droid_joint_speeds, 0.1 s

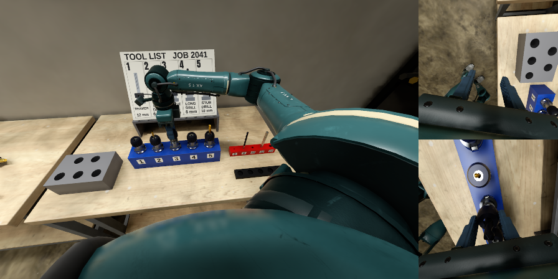R joints 81 42 -80 93 -96 94 -5, 496 -201 971, 0 0 -100, 83 -56 0, 40. L joints 85 49 -70 93 -93 106 -97, 493 266 1052, 0 0 -100, 64 -77 0, 50. Torso joints 417. Base. Head -40 46. Camera 91 -52 1346, 53 -45 -72, -64 -76 0

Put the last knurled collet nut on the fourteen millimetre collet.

[-0.04, 0.00, -0.02, 0.00, -0.03, -0.04, 0.00, 0.72, 0.00, 0.00, 0.00, 0.00, 0.00, 0.00, 0.00, 0.55, 0.000, 0.000, 0.000, 0.00, 0.00, 0.00]
